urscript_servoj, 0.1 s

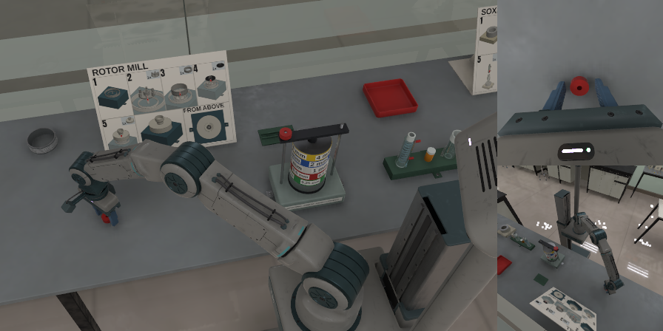R joints 43 66 8 58 -9 56 103, 579 -429 16, 0 0 -100, 67 -74 0, 52. Torso joints 530. Base. Camera 333 424 1238, -12 -61 -78, -98 20 0
servoj([0.7569, 1.1479, 0.1424, 1.0205, -0.1579, 0.9832, 1.7954])
rq_move(135)
set_torso([0.530])
set_base([0.000, 0.000, 0.0000])

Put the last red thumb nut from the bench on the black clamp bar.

rq_move(228)
set_base([0.000, 0.000, 0.0003])
